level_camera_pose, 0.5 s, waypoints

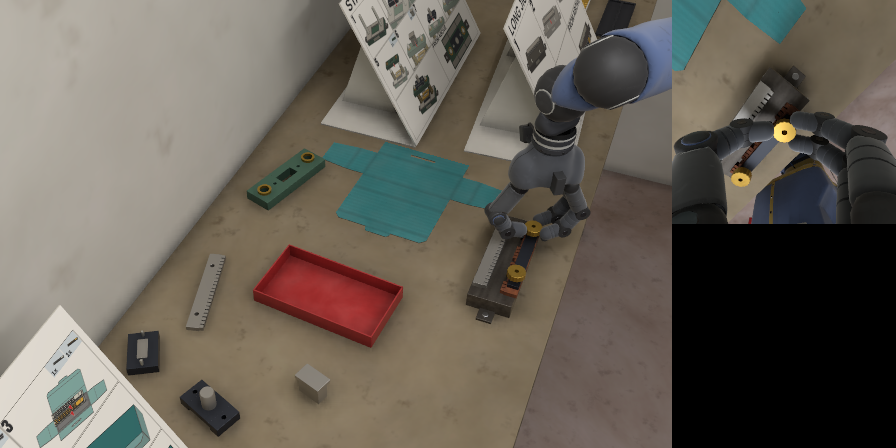R 296 940 957, -1 100 0, 98 1 20, 17, tips 0 -23 159, 15 16 160, -15 16 160. Base. Camera 987, -1 69 72, 100 1 0
R574735489499600500598501520017t500500500i500500500m500500500 B500500500

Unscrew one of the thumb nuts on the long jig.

R574735489499600500555501583002t500505498i500495498m500496498
